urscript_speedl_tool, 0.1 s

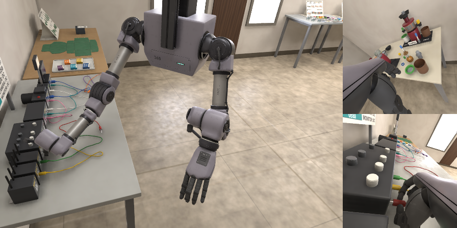R -561 866 859, -32 95 1, -2 -2 100, 1, tips 15 35 108, 22 56 109, 5 45 62, -12 43 56, -28 41 51. L 109 636 511, 0 100 0, 45 0 89, 96, tips 15 12 123, 26 -106 124, 5 -106 125, -16 -106 122, -40 -102 103. Base. Camera 897, 4 57 82, 100 -6 0

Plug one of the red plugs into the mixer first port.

speedl(in_tool([0.000, 0.000, 0.000, 0.00, 0.00, 0.00]), a=5) # right
rq_move(255) # right
set_thumb([0.000, 0.000, 0.000]) # right
set_index([0.000, 0.000, 0.000]) # right
set_middle([0.000, 0.000, 0.000]) # right
set_ring([0.000, 0.000, 0.000]) # right
set_little([0.000, 0.000, 0.000]) # right
speedl(in_tool([0.000, 0.000, 0.000, 0.00, 0.00, 0.00]), a=5) # left
rq_move(0) # left
set_thumb([0.000, 0.000, 0.000]) # left
set_index([0.000, 0.000, 0.000]) # left
set_middle([0.000, 0.000, 0.000]) # left
set_ring([0.000, 0.000, 0.000]) # left
set_little([0.000, 0.000, 0.000]) # left
set_base([0.000, 0.000, 0.00])
